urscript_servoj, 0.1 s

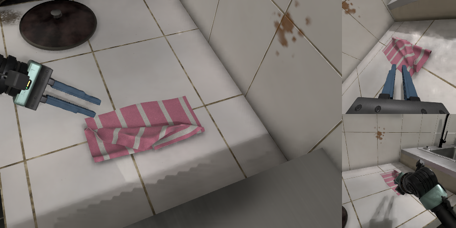R joints 12 -4 -27 128 -31 -75 -108, 514 4 51, 77 -29 -56, -62 -55 -57, 16. Torso joints 526. Camera 487 -367 559, 28 49 -83, 92 -39 9
servoj([0.2130, -0.0709, -0.4681, 2.2283, -0.5337, -1.3159, -1.8888])
rq_move(204)
set_torso([0.526])

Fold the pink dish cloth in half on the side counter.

servoj([0.2538, -0.0263, -0.4308, 2.2624, -0.3977, -1.3716, -1.8431])
rq_move(195)
